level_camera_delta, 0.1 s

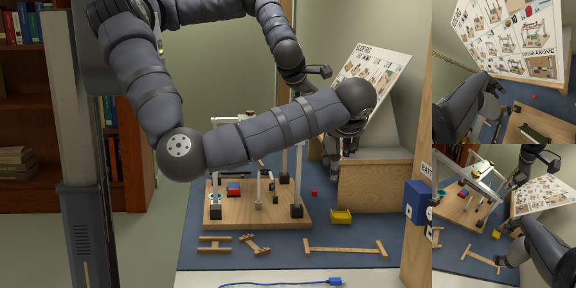R 242 330 845, 3 99 14, 15 -14 98, 56, tips 15 11 125, 24 82 126, 7 82 125, -10 40 66, -21 39 59. L 244 302 1137, -7 99 10, -69 2 -73, 19, tips 15 -23 125, 15 -70 125, 6 -44 74, -10 -40 66, -22 -39 60. Base. Camera 1362, -1 30 95, 100 2 0

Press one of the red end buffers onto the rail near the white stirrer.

R500499500500500500501t500501500i500500500m500500500r500500500l500500499 L501524501500500500501t500500500i500500500m500500499r500500500l501500500 B500500500
